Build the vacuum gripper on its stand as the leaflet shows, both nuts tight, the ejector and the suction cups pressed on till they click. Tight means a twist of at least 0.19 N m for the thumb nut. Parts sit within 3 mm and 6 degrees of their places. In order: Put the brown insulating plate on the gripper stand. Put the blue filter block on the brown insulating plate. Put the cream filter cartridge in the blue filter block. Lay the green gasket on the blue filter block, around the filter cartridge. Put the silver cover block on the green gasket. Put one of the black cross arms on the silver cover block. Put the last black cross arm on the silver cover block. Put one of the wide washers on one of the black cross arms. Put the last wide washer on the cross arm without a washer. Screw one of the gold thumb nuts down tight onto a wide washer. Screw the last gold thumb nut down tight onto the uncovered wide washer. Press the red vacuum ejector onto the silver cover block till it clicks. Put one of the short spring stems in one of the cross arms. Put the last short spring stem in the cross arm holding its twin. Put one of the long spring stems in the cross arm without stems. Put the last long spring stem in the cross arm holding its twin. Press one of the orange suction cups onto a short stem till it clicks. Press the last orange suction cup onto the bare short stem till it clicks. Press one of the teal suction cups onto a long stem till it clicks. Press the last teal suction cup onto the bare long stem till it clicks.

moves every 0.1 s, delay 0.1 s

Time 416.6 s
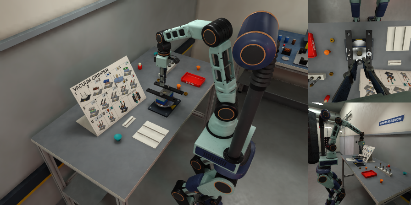C541 R515705537500600500460500408020e562601470

R517512513500510499500
R509517508501506499500
R503516503
R501509500500501500500
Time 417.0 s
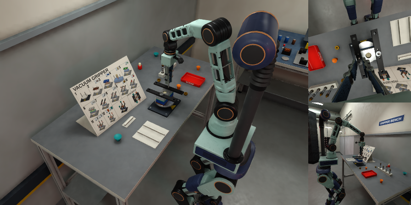C541 R521710541501600500447501415020e559602472

R500503500
hold
hold
R500502500
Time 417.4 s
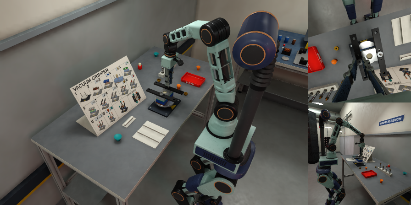C541 R521712541501600500446501416020e559602473

R500504500
R500504500
R501504500
R501506500
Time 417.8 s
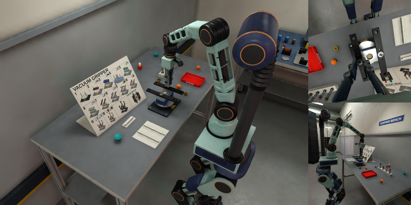C541 R521714541501600500446500416020e558603473

R500506500
R500504500
hold
hold
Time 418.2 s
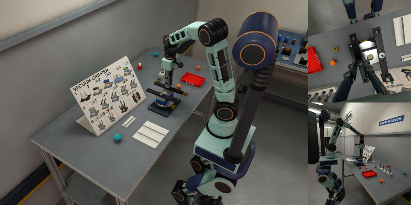C541 R521715541501600500446500416020e557603474

hold
R500503500
R500506500
R500506500
R500502500501500500516
